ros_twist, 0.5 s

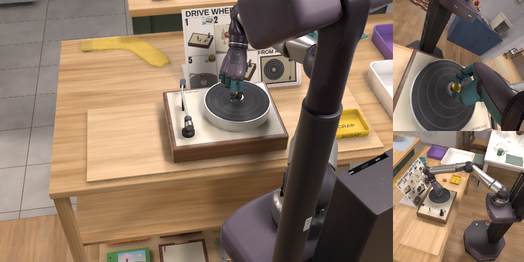R 566 -162 155, 0 0 -100, -73 68 0, 20, tips 14 28 124, 24 63 125, 6 63 125, -10 43 56, -22 42 51. Base. Camera -392 533 1112, 63 -36 -69, -50 -87 0

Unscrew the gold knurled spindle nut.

twist: {linear: {x: 0.001, y: -0.001, z: 0.000}, angular: {x: 0.00, y: -0.01, z: -0.35}}
gripper: {position: 0.048}
thumb: {thumb_x: 0.000, thumb_y: -0.035, thumb_z: 0.002}
index: {index_x: 0.002, index_y: 0.035, index_z: 0.002}
middle: {middle_x: 0.000, middle_y: 0.036, middle_z: 0.002}
ring: {ring_x: 0.000, ring_y: -0.005, ring_z: 0.008}
little: {little_x: -0.001, little_y: -0.002, little_z: 0.006}
cmd_vel: {linear: {x: 0.000, y: 0.000}, angular: {z: 0.000}}
